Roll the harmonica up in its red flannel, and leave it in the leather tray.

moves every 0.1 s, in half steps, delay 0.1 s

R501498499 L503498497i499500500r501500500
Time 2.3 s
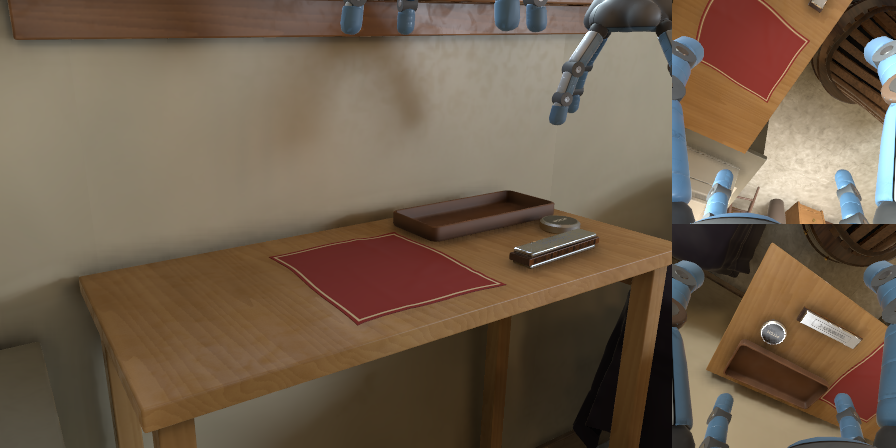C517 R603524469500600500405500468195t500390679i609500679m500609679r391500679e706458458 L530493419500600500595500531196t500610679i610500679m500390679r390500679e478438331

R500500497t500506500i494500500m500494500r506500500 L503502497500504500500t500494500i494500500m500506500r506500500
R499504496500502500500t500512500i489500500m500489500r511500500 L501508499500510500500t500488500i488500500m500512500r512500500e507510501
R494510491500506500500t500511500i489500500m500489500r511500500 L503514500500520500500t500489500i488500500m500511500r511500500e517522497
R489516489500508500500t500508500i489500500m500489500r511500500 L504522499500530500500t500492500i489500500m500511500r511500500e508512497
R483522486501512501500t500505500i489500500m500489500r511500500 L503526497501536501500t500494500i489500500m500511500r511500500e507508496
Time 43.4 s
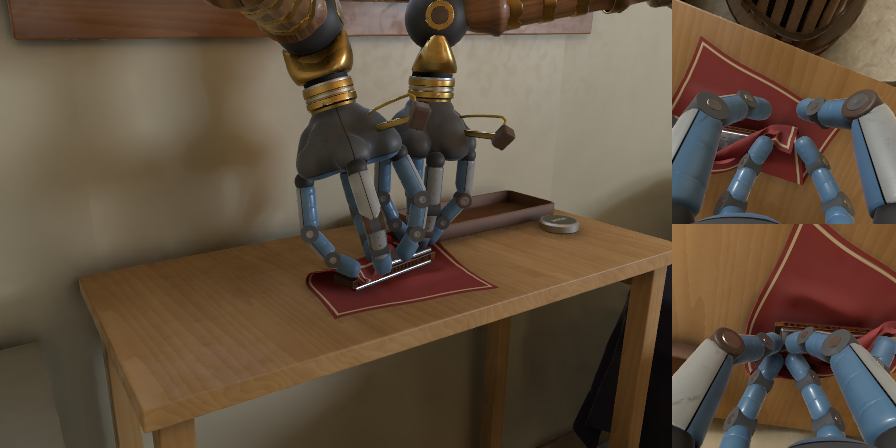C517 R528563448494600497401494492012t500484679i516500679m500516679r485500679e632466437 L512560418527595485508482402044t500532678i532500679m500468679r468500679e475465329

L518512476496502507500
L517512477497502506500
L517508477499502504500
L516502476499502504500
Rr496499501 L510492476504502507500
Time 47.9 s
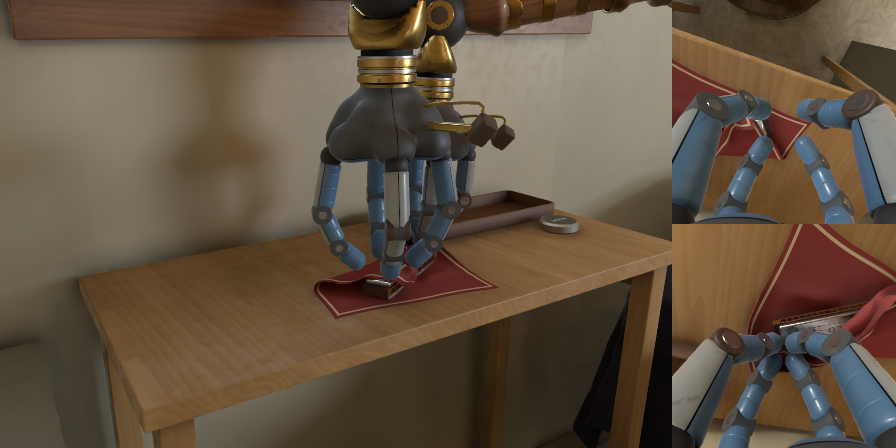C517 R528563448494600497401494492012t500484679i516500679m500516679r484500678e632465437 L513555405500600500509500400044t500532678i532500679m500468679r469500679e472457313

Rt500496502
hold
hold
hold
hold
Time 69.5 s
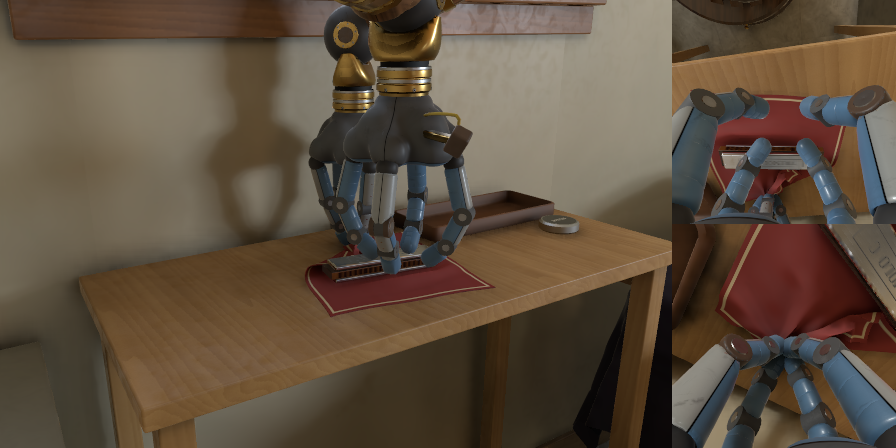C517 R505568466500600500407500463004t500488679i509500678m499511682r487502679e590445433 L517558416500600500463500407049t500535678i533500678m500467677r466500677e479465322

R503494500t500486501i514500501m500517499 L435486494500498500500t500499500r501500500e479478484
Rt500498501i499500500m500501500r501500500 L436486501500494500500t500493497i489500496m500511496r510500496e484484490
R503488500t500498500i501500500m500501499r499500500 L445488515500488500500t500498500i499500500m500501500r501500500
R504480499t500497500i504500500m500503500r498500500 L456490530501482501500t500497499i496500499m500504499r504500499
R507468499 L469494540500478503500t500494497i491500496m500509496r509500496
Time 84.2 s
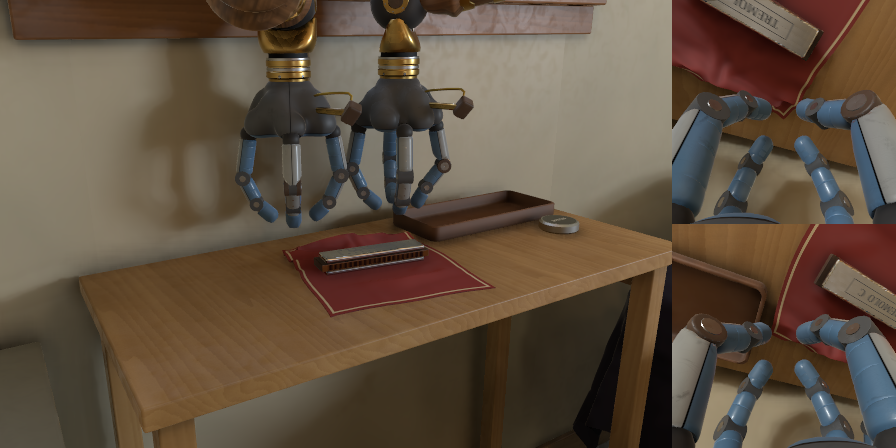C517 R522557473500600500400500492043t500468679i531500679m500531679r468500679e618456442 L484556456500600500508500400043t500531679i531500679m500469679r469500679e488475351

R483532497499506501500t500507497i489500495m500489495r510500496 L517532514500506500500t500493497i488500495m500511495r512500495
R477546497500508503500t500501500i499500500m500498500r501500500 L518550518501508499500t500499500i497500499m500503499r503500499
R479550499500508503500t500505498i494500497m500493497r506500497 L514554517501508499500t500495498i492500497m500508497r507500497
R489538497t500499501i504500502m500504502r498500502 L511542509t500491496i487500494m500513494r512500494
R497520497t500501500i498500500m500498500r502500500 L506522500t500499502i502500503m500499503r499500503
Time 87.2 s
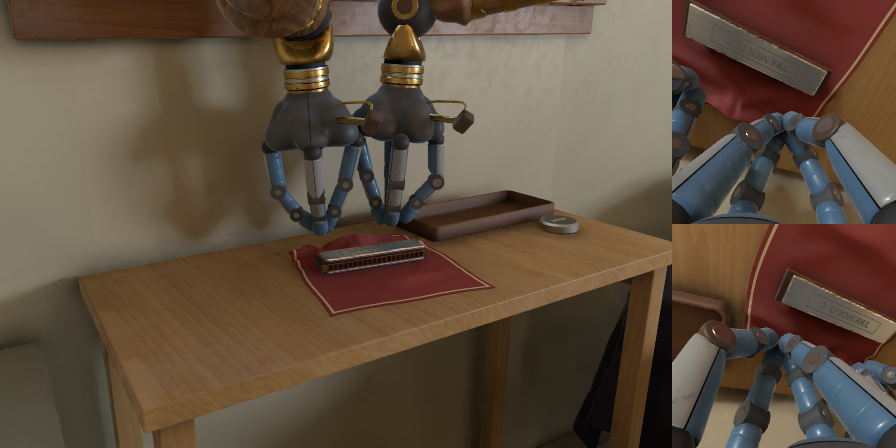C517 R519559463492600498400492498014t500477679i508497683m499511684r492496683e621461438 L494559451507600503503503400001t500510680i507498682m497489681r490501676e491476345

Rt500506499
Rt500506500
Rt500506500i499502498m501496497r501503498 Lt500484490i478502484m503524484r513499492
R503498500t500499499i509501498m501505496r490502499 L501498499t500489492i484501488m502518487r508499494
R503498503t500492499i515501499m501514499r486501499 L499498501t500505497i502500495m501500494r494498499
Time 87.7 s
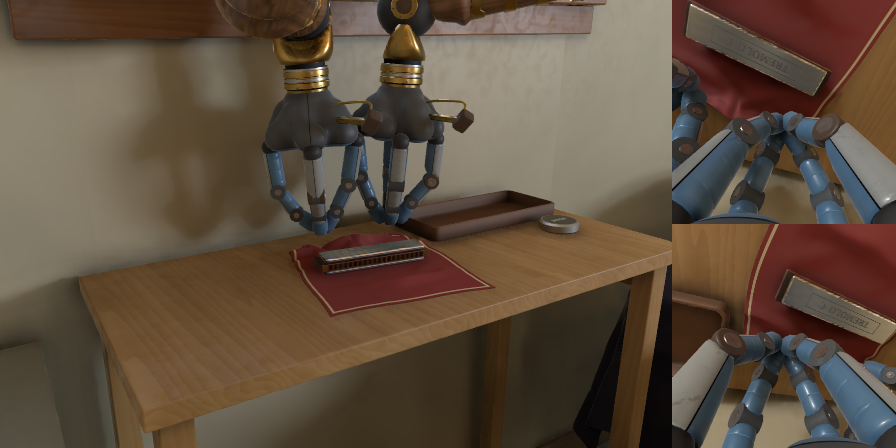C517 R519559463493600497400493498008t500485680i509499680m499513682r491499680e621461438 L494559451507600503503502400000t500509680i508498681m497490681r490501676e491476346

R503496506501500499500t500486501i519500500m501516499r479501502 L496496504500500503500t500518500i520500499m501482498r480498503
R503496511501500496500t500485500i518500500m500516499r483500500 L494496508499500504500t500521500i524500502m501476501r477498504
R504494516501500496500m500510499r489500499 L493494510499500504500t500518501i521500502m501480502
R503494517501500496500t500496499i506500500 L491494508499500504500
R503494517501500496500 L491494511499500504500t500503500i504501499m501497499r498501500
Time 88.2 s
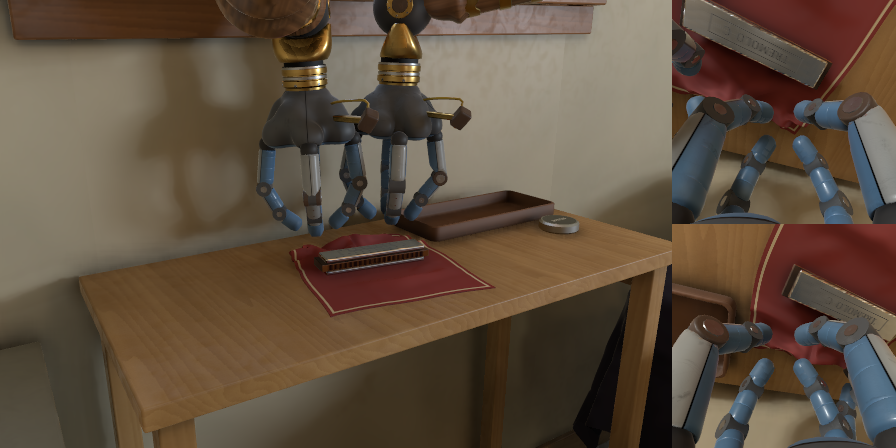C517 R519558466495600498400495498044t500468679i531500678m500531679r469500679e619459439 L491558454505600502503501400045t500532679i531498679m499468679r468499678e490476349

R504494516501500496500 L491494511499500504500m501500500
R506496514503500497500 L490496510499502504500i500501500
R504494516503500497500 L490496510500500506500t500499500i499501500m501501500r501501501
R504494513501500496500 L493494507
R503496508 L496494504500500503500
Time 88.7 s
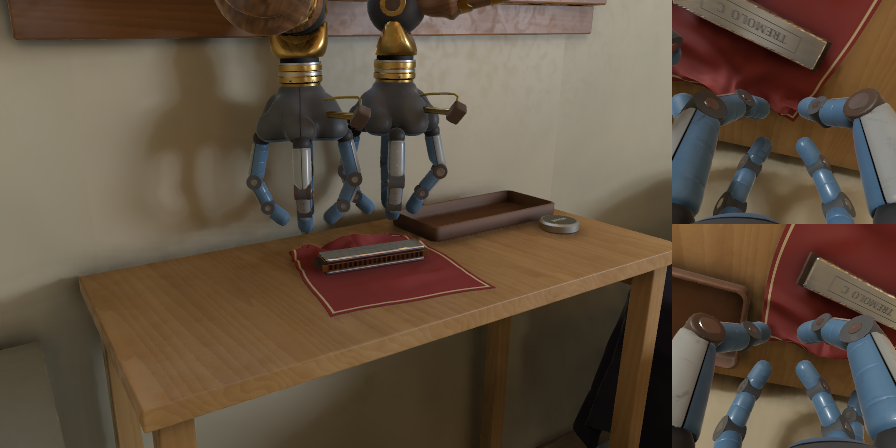C517 R519558470499600500400498498046t500467679i532500679m500533679r467500679e616457440 L488558457501600500502500400047t500533679i533500679m500467679r467500679e490476352

R503498503
hold
hold
L501498499
hold
R503498494t500501500i499500500m500499500 L503498494t500499499i499500499m500502499r502500499
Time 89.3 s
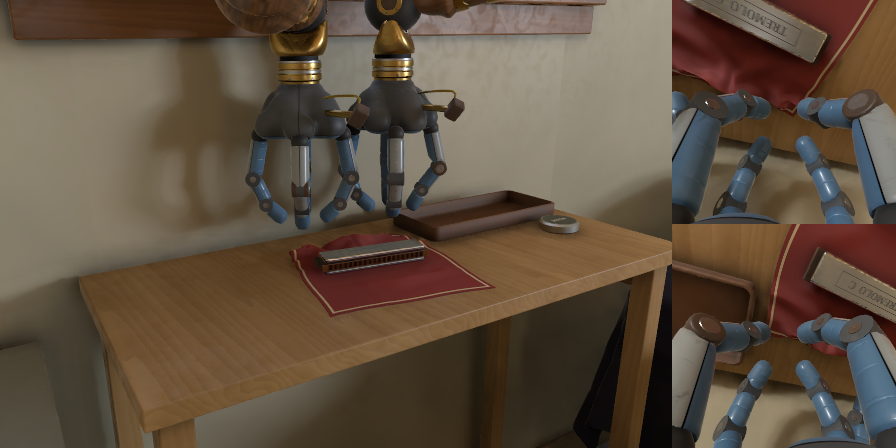C517 R520557472500600500400500498046t500467679i532500679m500533679r467500679e615456441 L488557457500600500502500400046t500533679i533500679m500467679r467500679e489476353

R507498484t500504498i495500498m500494497r505500498 L506498486t500499500i499500500m500501500r501500500
R514498469t500501500i499500500m500499500r501500500 L511498472
R524498445 L521498448
R533496422i502500501 L530496425
R540498404e554542469 L536496408e485484422
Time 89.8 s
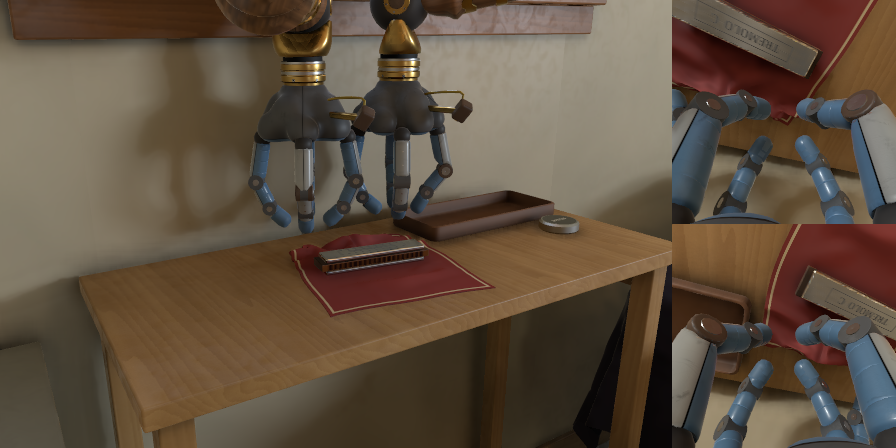C517 R522557465500600500400500498042t500469679i530500678m500531679r469500678e621460439 L490557451500600500502500400045t500532679i532500679m500468679r468500679e490476347

R543500398 L538500400e476476416
R541508397 L540508398e479472419
R540514398 L541514400e483470424
R538520408 L536518408e487472433
R534520421 L530520422e490476448
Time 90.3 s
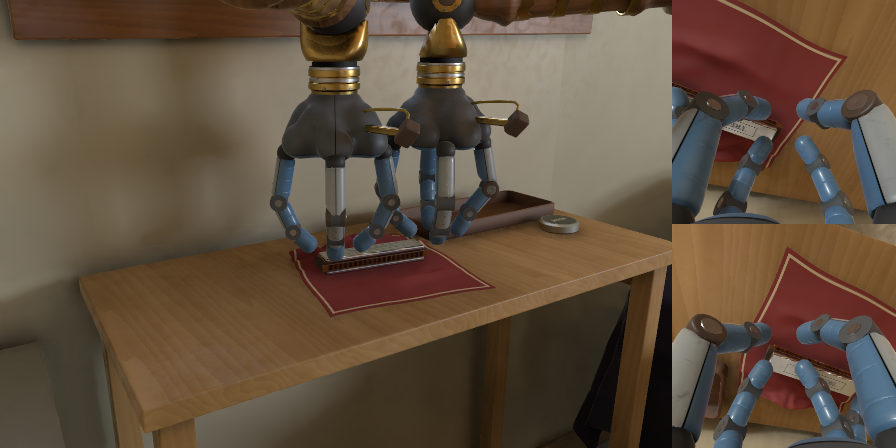C517 R534559436499600500400499498043t500468679i531500679m500531679r468500679e638474423 L501559423499600501502501400044t500532679i532500679m500468679r468500679e485468319

R524516442 L523516446
R516510465 L514508469
R507504484 L506502486
hold
R503498500
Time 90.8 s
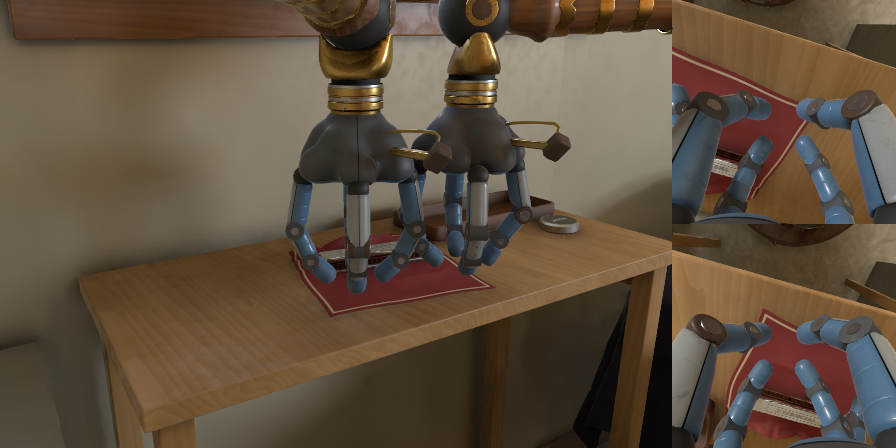C517 R538562425500600500400500498043t500468679i531500679m500531679r468500679e641477417 L505562412500600500502500400044t500532679i532500679m500468679r468500679e484465314

hold
R503502497 L503502500
R503512497 L504512501500502500500
R503522497 L503520503
R501528499 L501526501
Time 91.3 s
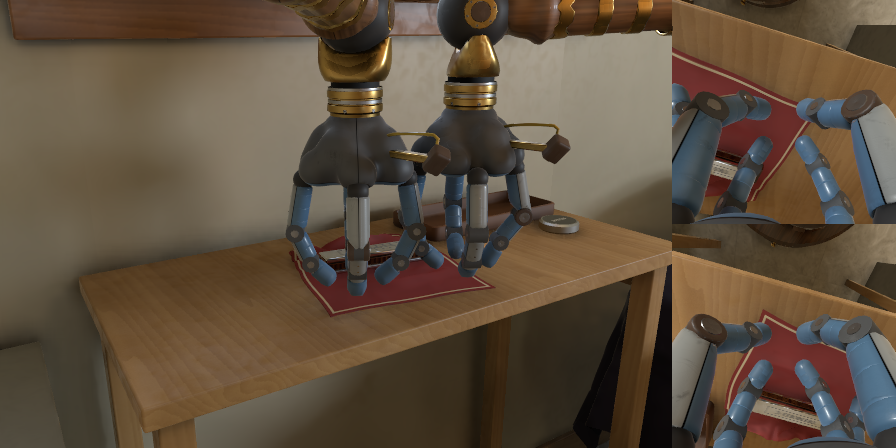C517 R538563425500600500400500498043t500468679i531500679m500531679r468500679e641478417 L505563413500600500502500400044t500532679i532500679m500468679r468500679e485466314

R501528499 L501528501
R501520499 L501522501
R501510499t500503500i497500500m500496500r503500500 L503512500t500497500i497500500m500504500r504500500
R500504500t500505500i496500500m500495500r504500500 Lt500495500i495500500m500505500r505499500
R499504501t500507500i493500500m500495500r507500500 L504506501t500493500i493500500m500507500r505499500
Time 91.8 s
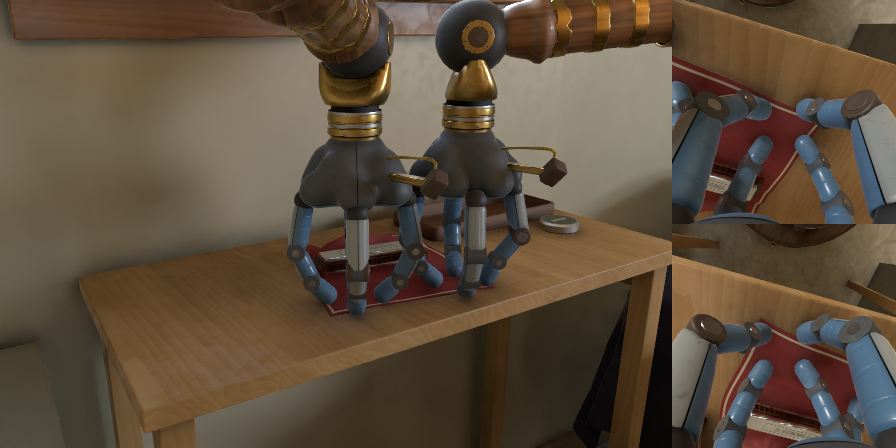C517 R538569425500600500400500498041t500470679i531500679m500531679r469500679e640477417 L505569414500600500501500400043t500531679i531500679m500469679r470501679e486467316

R496504501t500504500i495500500m500495500r504500500 L504506504i495500500r505500500
R494504503t500506500i493500500m499492500r507500500 L504504507t500493500i493500500m500507500r507500500
R494504503m499495500r504500500 L504504507i496499500r504500500
R494504503t500504501i495500500m499495500r504500500 L506504506t500495500i496499500m500504500r504499500
R496504501500502503500t500504501i495500500m499495500r504501500 L506504506501500499500t500495500i496499500m501504500r504499500
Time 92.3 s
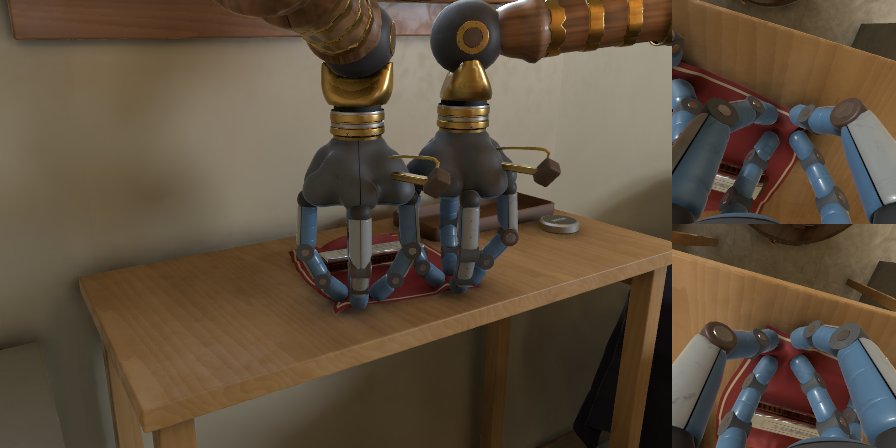C517 R536569426500600500400500498022t500479678i522500679m501522679r478499678e638477418 L506569415500600500501500400023t500521679i522501679m499479679r479501678e487468318

R493504501499500504500t500503501i495500500r504501501 L507504507503500497500t500495500i496500500m501504500
R493504501499500504500t500504501i495500500m499495500r504501501 L507504507503500497500t500495500i496500500m501504500r503500501
R493504501499500504500t500504501i494500500m499495500r504500500 L508504509501502496500t500496500i496500500m500504500r503500501
R493504501497500506500t500504501i494500500m499495500r505500500 L508504509501502496500t500496500i495500500m500505500r503499501e496500507
R493506501497500506500t500499500i494500499m500494499r505500500 L508506509501500496500t500495500i495500500m500505500r499499500
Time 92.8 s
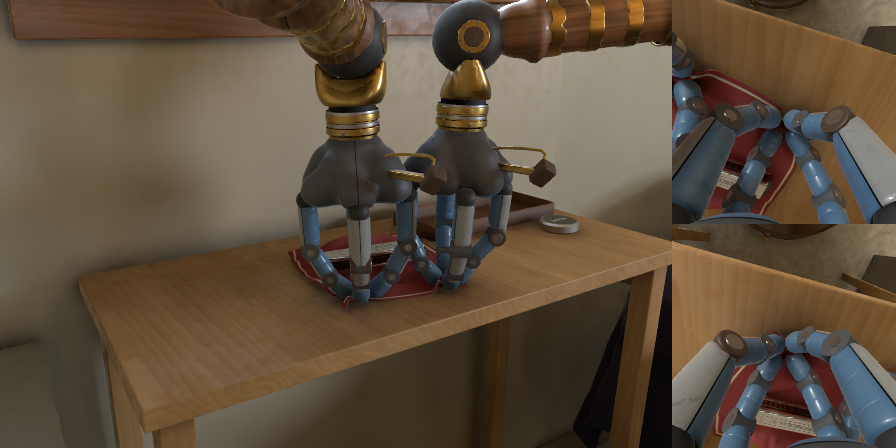C517 R534569427495600498400495499007t500489679i514500680m500515679r484501679e639477417 L507569417505600502501502400009t500513679i517500679m500485679r485501679e487468318

R497506500t500498500i493500499m500494499r505499500 L507506504503500497500t500494500i495500500m500505500
Ri492501499m500493499r501499500 Lt500499499i494500499m500506499
Ri491501500m500492499r500500499 Li493499499m500507499
R501508499i496502498m501490500 Li492499499m501507500r500502500
R503506500t500505498i490502494m502490494r510501496 L503502497t500496498i493498496m501506496r504501498
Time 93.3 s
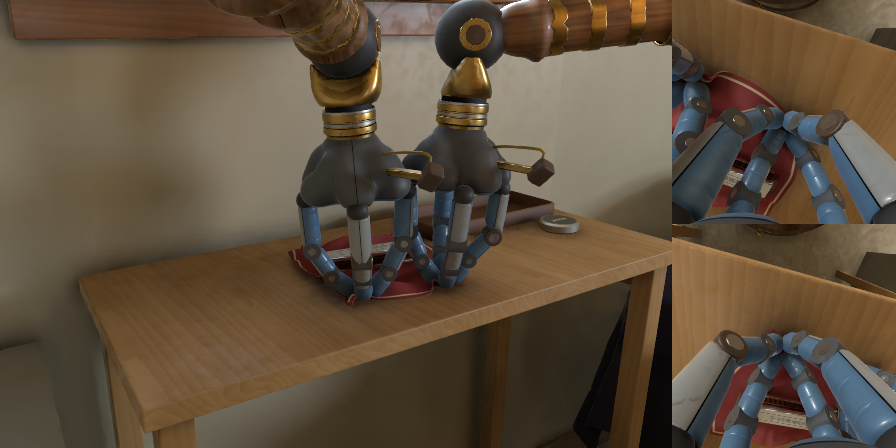C517 R533568427492600497400492499007t500486679i511498682m498513681r484499680e640477417 L507569418508600503501503400003t500512679i513502680m499489680r483499678e486468318

R503502500t500511494i482502488m503482487r518501491 L503500497t500489495i485497491m502513491r512500494
R501494499t500516491i472503482m502475481r525501486 L503492497t500484491i477497484m502522484r520500488
R501486499t500516491i473502482m503474482r525500485 L503484497t500484491i476497484m502524484r522500487
R503488497t500515491 Lt500485491i476498484
hold
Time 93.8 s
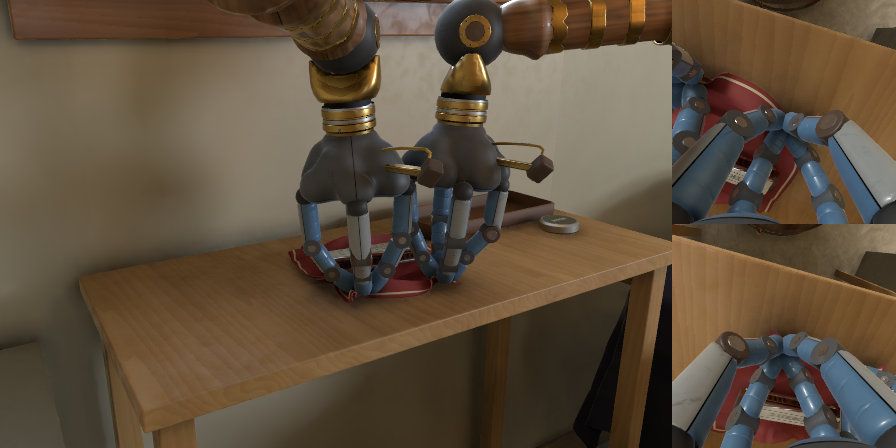C517 R533567428492600497400492499003t500488679i509499680m497511681r488500679e641478417 L507567419508600503501503400000t500509678i512502680m497490679r485498678e486468317

L504498499
hold
hold
hold
hold
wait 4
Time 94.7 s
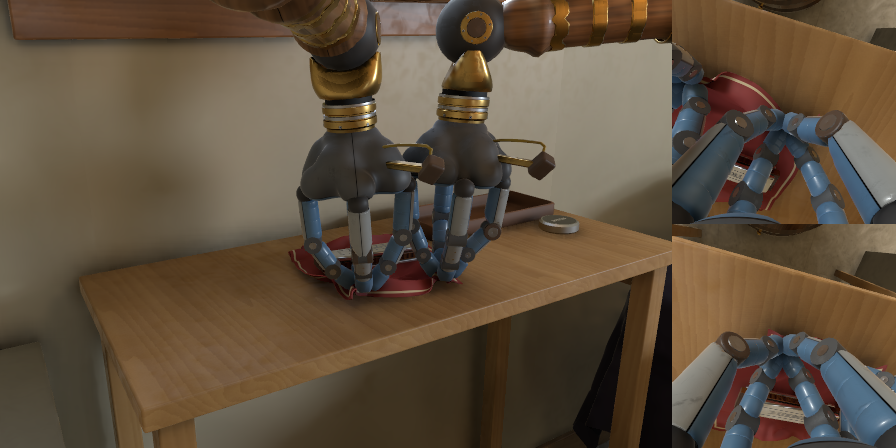C517 R533567427492600497400492499003t500488679i509499680m497511681r488500679e641478417 L508567418508600503501503400000t500509678i512501680m497491679r485498678e486468317

hold
hold
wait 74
R504500493 L504498493
R506500486 L507500487
R509500480 L510500482
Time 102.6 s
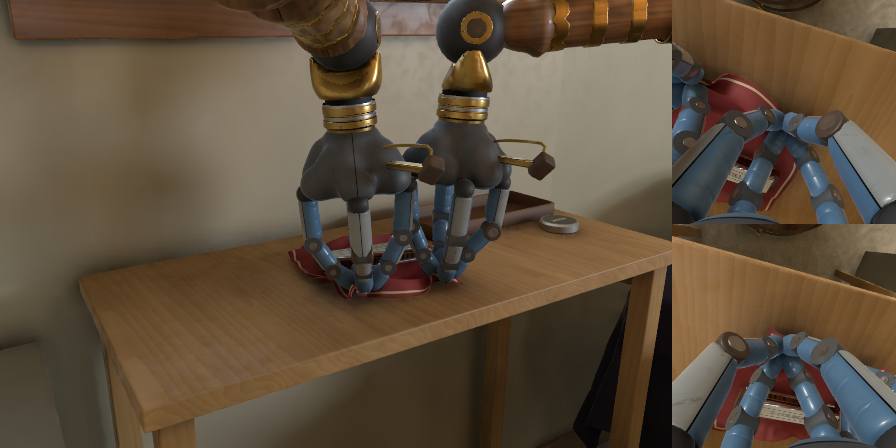C517 R533567427492600497400492499003t500488679i509499680m497511681r488500679e641478416 L508567418508600503501503400000t500509678i511501680m497491679r485498678e486468317

R510500476 L511498477
R510500476 L513500476
R509500477 L511500477
R507500482 L509500483
R507498490 L506498492
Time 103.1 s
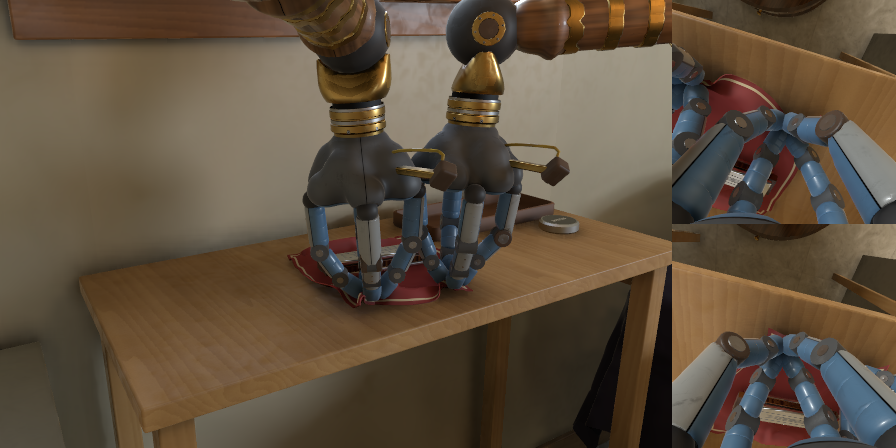C517 R535567421492600497400492499003t500488679i509499680m497511681r488500679e643480412 L510567412508600503502503400000t500509678i511501680m497491679r485498678e486466312

R501492501 L503490503
R496484513e487490527 L499482513e493504516
R494474520e487488532 L494474520
R494468520 L496468521
R494468517 L497468520
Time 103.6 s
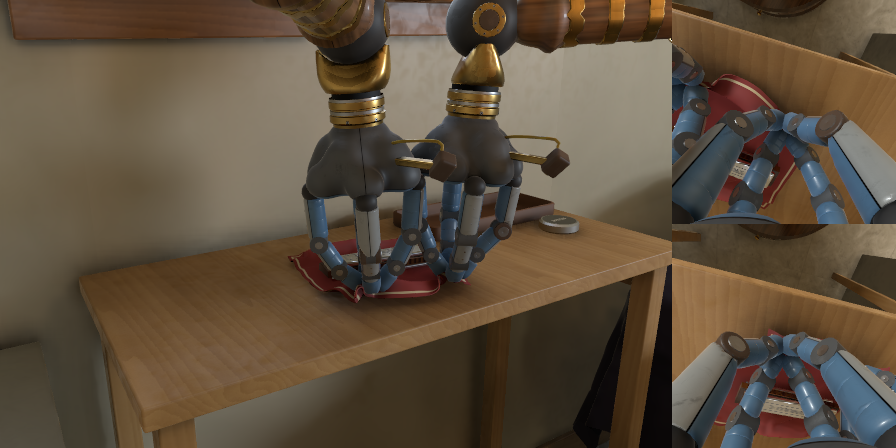C517 R535564423492600497400492499003t500488679i509499680m497511681r488500679e643479414 L509564414508600503502503400000t500509678i511501680m497491679r485498678e485465313

R496474516 L497474517
R499486510 L499484510
hold
R501498499
hold
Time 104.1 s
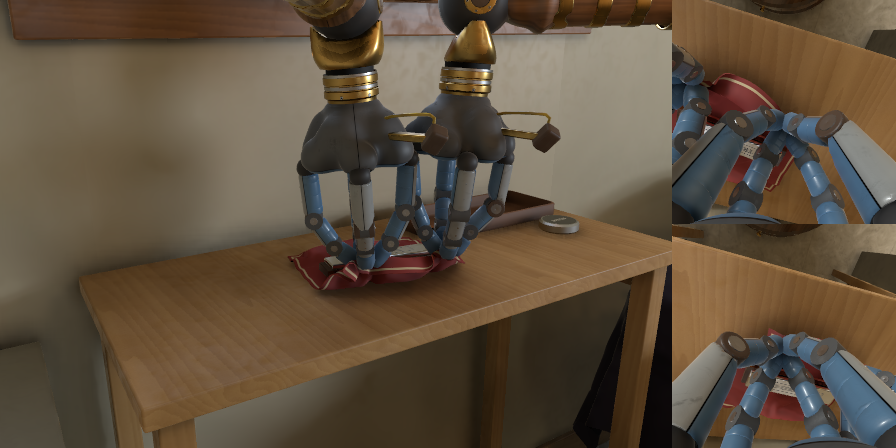C517 R533559426492600497400492499003t500488679i509499680m497511681r488500679e642478417 L508559417508600503502503400000t500509678i512501680m497491679r485498678e485466315

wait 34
R497498511 L499496513
R491496525 L491494525
R487494535 L490494535
R486492542 L489494542
R484492544 L486492545e504516544
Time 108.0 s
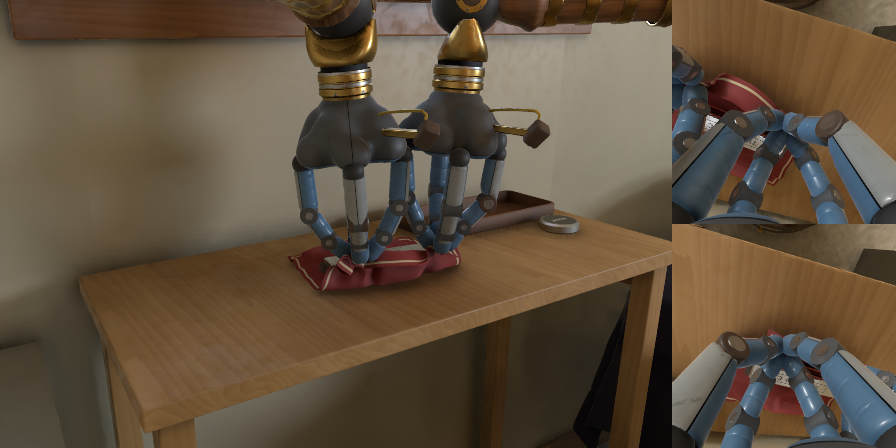C517 R532558431492600497400492499003t500488679i509499680m497511681r488500679e640476420 L506558422508600503501503400000t500509678i512501680m497491679r485498678e486468319

R484494547 L486494545
R486502545 L486502542
R486510540 L487508541
R489514534 L490514532
R493514524 L494514525
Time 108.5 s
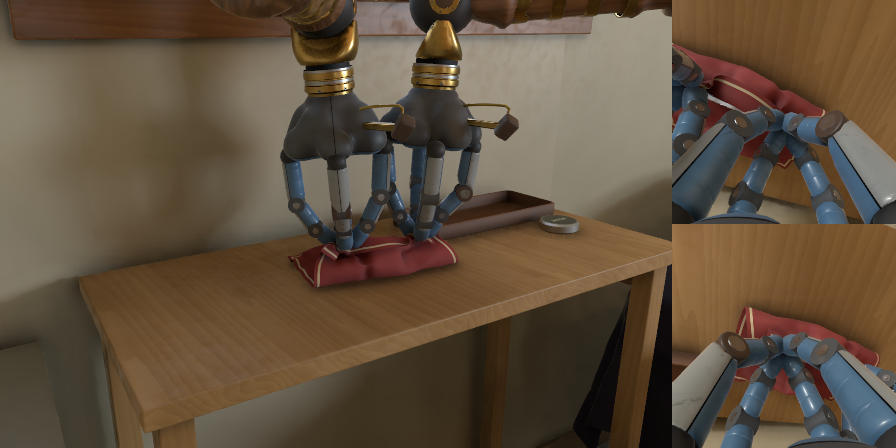C517 R526559445492600497400492499003t500488679i509499680m497511681r488500679e633470429 L501559435508600503502503400000t500509678i512501680m497491679r485498678e489473331

R497508511 L499508513
R500502503
L501498499
hold
L503498500
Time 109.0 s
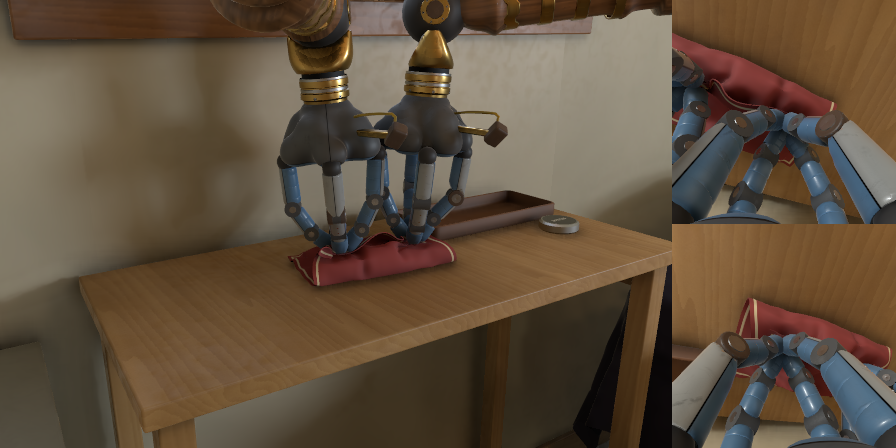C517 R525561447492600497400492499003t500488679i509499680m497511681r488500679e631470430 L500561437508600503502503400000t500509678i512501680m497491679r485498678e490474332

hold
hold
hold
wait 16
R504498499508500497500t500513492i476501484m504476484r522500486 L500496497504500507500t500487492i478499486m503521486r519502489
R507496499516500499500t500502495i491501491m504491491r509500492e506502500 L499494496510500513500t500499496i492499492m503507492r507502494
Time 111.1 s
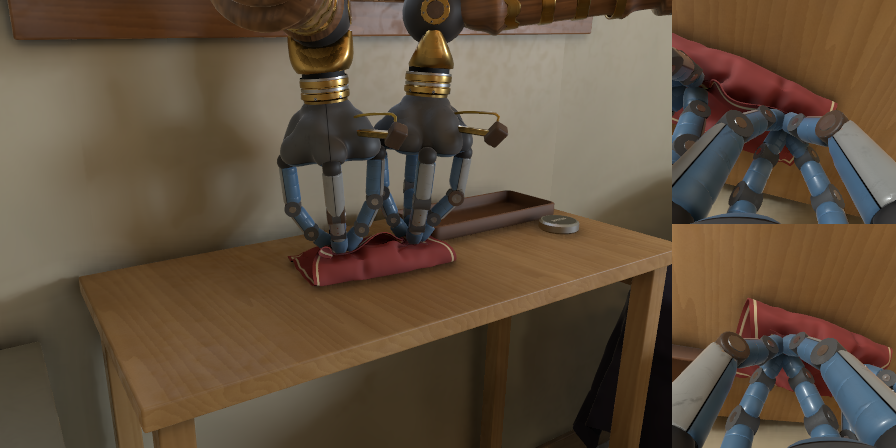C517 R525561447492600498400492499003t500488679i509499680m496511681r488500679e632470430 L500561438508600504502503400000t500509678i512501680m497491679r485498678e490474332

R510492499517500500500t500487501i513501498m504513499r489500498 L499492496513500513500t500515499i511499497m503485500r491502499
R513492499518500499500t500483501i522501500m503518499r480500501 L499492496516500513500t500518501i519499500m503477502r484502501
R516492501518500501500t500482502i523502501m503522500r479500502 L499492496517500511500t500517502i520499502m502477502r483500503
R518492504518500504500i514501501m501513500r488500501 L497490497517500509500t500511501i513499502m500488500r490500502e487484470
R525492509518502504500t500497500i505500500m500505500r496500500 L494492497516500507500t500505501i504500501m500496500
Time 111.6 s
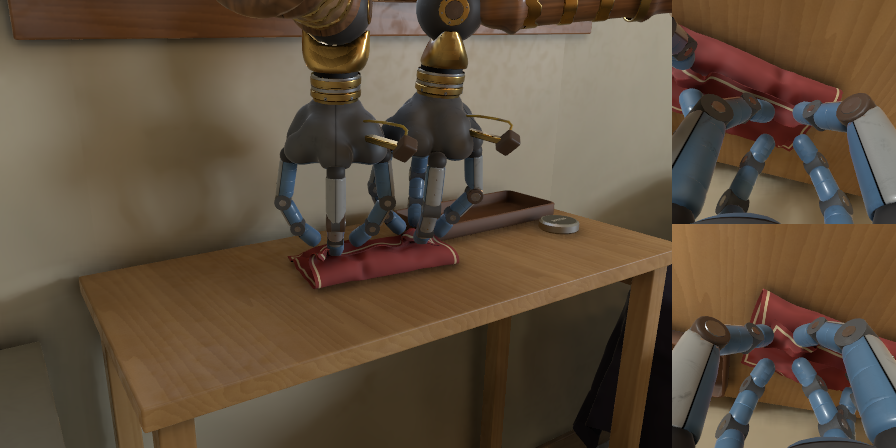C517 R528559449490599513400491498040t500470679i530500679m500529678r470500679e636472427 L499559437498599517501517401039t500528678i530500679m500470679r470500679e488471325

R525492511517500506500 L494492500516500507500
R514494511511500503500i499500500 L494494506510500504500
R501496516 L497496511
R494500520 L493498521m500501500
R491500528 L490500530
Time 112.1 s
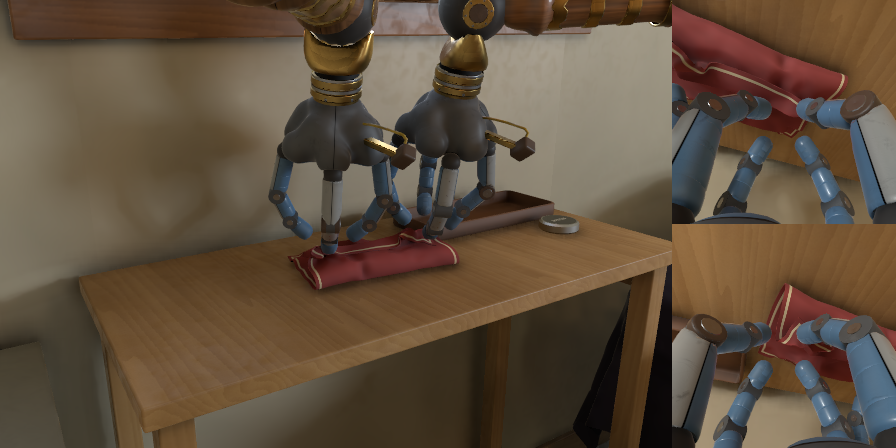C517 R531558453488596523401488497044t500468679i532500679m500532678r468500679e643475424 L497558440494597525500525403045t500532679i532500679m500468679r468500679e487469320

R490500532 L487500532
R490502532 L490502532
R490504530 L491504528e504510530
R493506524 L491506525
R496500518 L494502520
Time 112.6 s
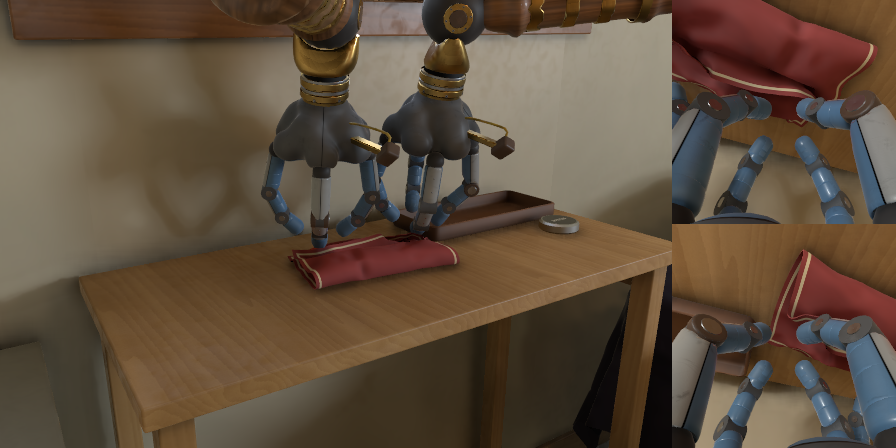C517 R528559462488597523401489497044t500468679i532500679m500532678r468500679e638472429 L494559449494597525500525403044t500532679i532500679m500468679r468500679e488472328

R496494513499500501500 L496494513500500500500
R490494513490500496500 L491492514490500499500
R483496514480500489500 L490494518477500497500
R477498514475500486500 L491498517472500494500
R477498508473500487500 L493500513472498494500
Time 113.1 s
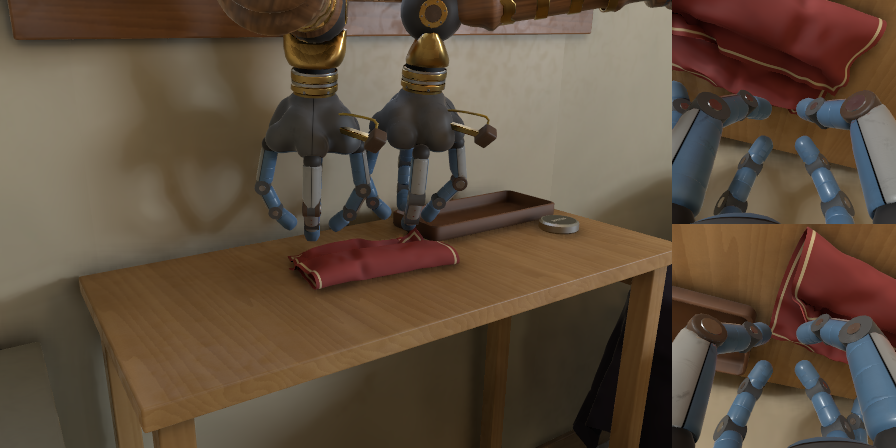C517 R525559465493599514400494498044t500468679i532500679m500532678r468500679e631467434 L491559453497599514500514401044t500532679i532500679m500468679r468500679e491475337

R483498503480500491500 L497500506479498496500
R492496500487500496500 L501498501487500499500
L500496497494500500500
hold
R503498497500500500500
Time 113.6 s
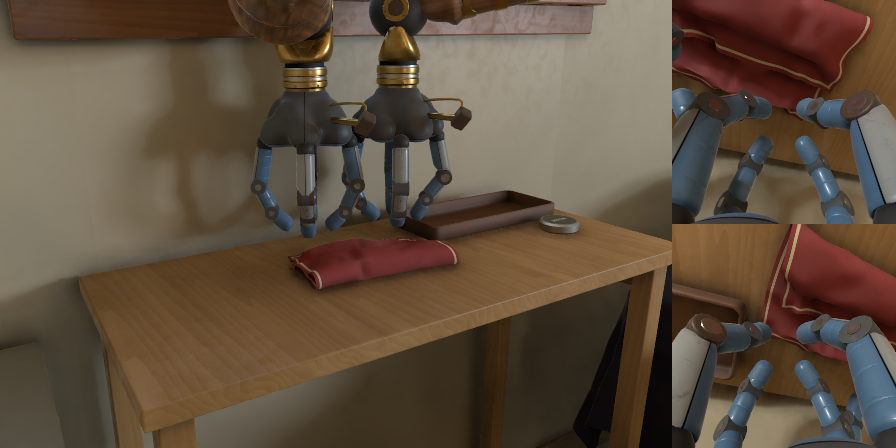C517 R521559466500600500400500499044t500468679i532500679m500532678r468500679e618459438 L490559454501600500501500400044t500532679i532500679m500468679r468500679e494478350

hold
L503500500
R504504499501500501500 L507504499503500500500
R504512496504500504500 L511508497506500500500
R507522490506500509500 L518518496508500500500
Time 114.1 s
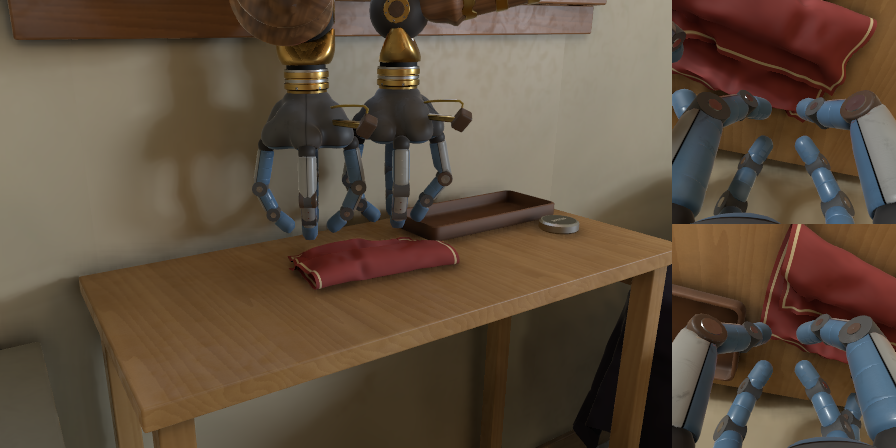C517 R521560466499600501400499499044t500468679i532500679m500532678r468500679e618459438 L491560454501600501501501400044t500532679i532500679m500468679r468500679e494478350

R509528483507500510500e524518487 L524526493511500497500
R510524476506500509500 L523524483510500499500
R511512472 L517516475
R513504470 L514506472e489494480
R510500473 L513500473
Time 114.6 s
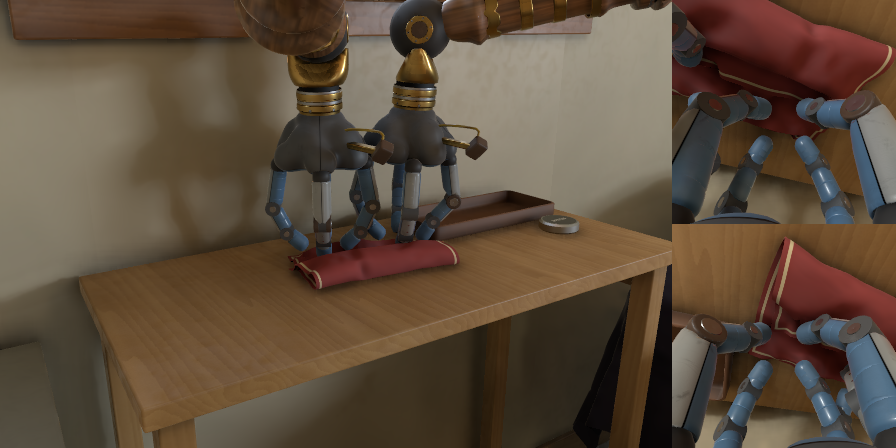C517 R523566461493600504400493499044t500468679i531500679m500532678r468500679e625464434 L496566451501600508501508400044t500532679i532500679m500468679r468500679e495478342

R510500476 L510500476
R509498477 L510500479
R507498484i502499501 L509498483
R504498490 L506498489
R501492501i502499501 L501492501
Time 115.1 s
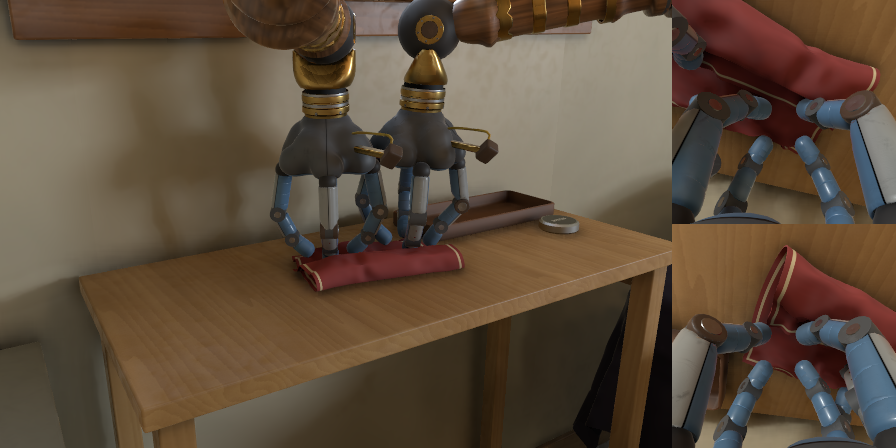C517 R525566456493600504400493499044t500468679i531500678m500532678r468500679e628467432 L497566445502600508501508400044t500532679i532500679m500468679r468500679e493476337

R497484511i502500501 L497484511
R491476528497500494500 L487476524494500503500
R487472541494500489500i500501500 L477472534489500503500
R486474540493500490500i499500499 L477476531489500503500e508508559
R490482527496500493500 L486484523492500503500
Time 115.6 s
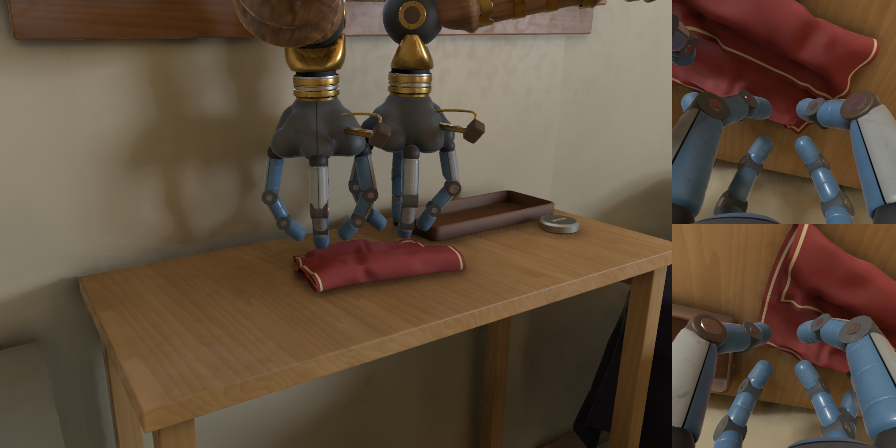C517 R522561463498600501400498499044t500468679i532500679m500532678r468500679e621461437 L493560452501600502501502400044t500532679i532500679m500468679r468500679e495478346

R496488510 L494490508
hold
R503496497500500500500 L501496496500500503500
hold
hold
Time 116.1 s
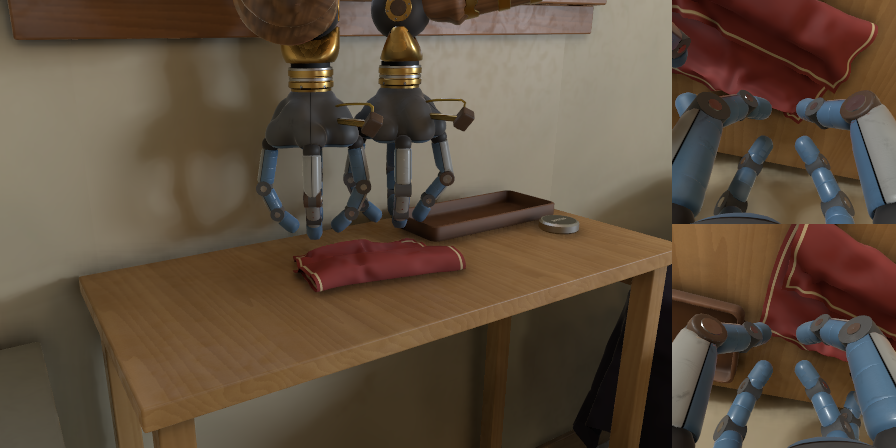C517 R522559465500600500400500499044t500468679i531500678m500532678r468500679e619460438 L492559453501600500501500400044t500532679i532500679m500468679r468500679e495478348

hold
hold
R504510493 L510512496500500500500
R506526489500500503500 L514526494501500499500
R506536489499500504500 L514538494501500499500
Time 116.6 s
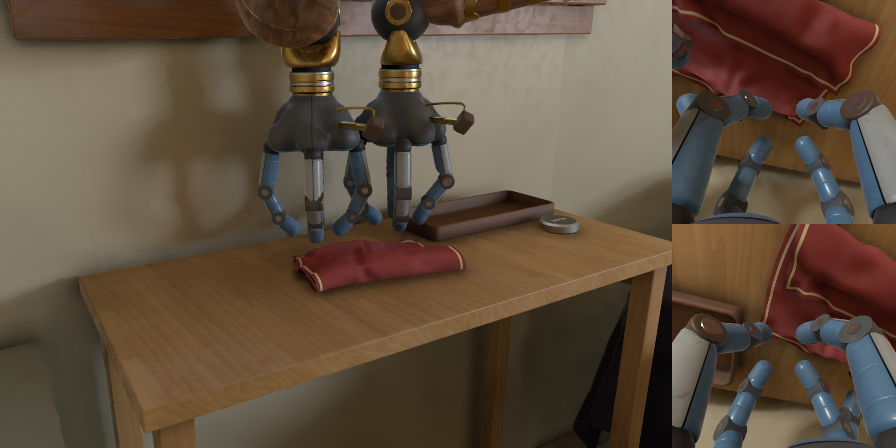C517 R522561464499600500400499499044t500468679i531500678m500532678r468500679e619460438 L493562452501600500501500400044t500532679i532500679m500468679r468500679e495478349

R506540489 L513540496
R503532492 L508532497500500500500
R501518496t500503500i498500500m500498500r502500500 L504518499t500496500i496500500m500503500r503500500
R501506496t500505500i496500500m500496500r504500500 L504506499t500494500i494500500m500506500r505500500
R501504493501498501500t500506500i493500500m500493500r507500500 L506506497500500500500t500501500i494500500r506500501
